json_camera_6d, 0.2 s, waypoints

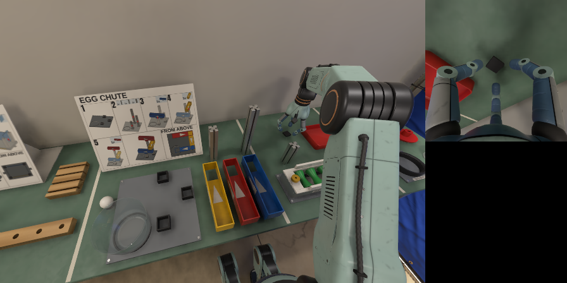R 368 -62 770, 0 67 74, -50 -64 58, 55, tips 0 -35 147, 31 18 147, -30 17 146. Base. Head -12 48. Camera 574, 0 -67 -74
{"arm": {"position": [0.368, -0.062, 0.770], "rotation": [-0.865, 0.371, -0.339, -0.502, -0.644, 0.577], "gripper": 0.055, "thumb": [0.000, -0.035, 0.147], "index": [0.031, 0.018, 0.147], "middle": [-0.030, 0.017, 0.146]}, "base": [0.000, 0.000, 0.000], "head": [-0.208, 0.838]}

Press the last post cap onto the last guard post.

{"arm": {"position": [0.368, -0.061, 0.771], "rotation": [-0.865, 0.372, -0.338, -0.502, -0.644, 0.577], "gripper": 0.055, "thumb": [0.000, -0.035, 0.147], "index": [0.032, 0.018, 0.147], "middle": [-0.031, 0.017, 0.146]}, "base": [0.000, 0.000, 0.000], "head": [-0.205, 0.838]}
